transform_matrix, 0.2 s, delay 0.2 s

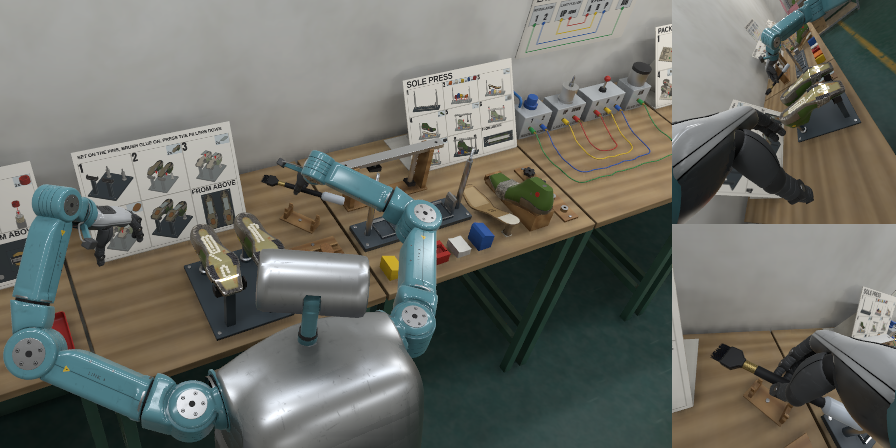R 691 -258 154, 24 25 -94, 69 -72 -2, 8, tips 14 33 124, 21 57 125, 3 56 126. L 515 259 292, 0 0 -100, -42 91 0, 85, tips 15 3 125, 21 -97 125, 4 -97 125. Base. Camera -572 400 1433, 60 -38 -70, -45 -89 9
right matrix: 0.683 0.690 0.241 0.691 0.642 -0.724 0.253 -0.258 0.349 -0.018 -0.937 0.154; gripper: 0.008; thumb: 0.014 0.033 0.124; index: 0.021 0.057 0.125; middle: 0.003 0.056 0.126
left matrix: -0.908 -0.419 -0.002 0.515 -0.419 0.908 0.002 0.259 0.001 0.002 -1.000 0.292; gripper: 0.085; thumb: 0.015 0.003 0.125; index: 0.021 -0.097 0.125; middle: 0.004 -0.097 0.125
base: 0.000 0.000 0.000

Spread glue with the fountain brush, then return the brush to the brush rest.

right matrix: 0.731 0.623 0.277 0.701 0.575 -0.782 0.240 -0.268 0.367 -0.016 -0.930 0.116; gripper: 0.000; thumb: 0.018 0.049 0.119; index: 0.021 0.047 0.121; middle: 0.004 0.052 0.124
left matrix: -0.908 -0.419 -0.002 0.515 -0.419 0.908 0.002 0.260 0.001 0.002 -1.000 0.292; middle: 0.004 -0.098 0.125
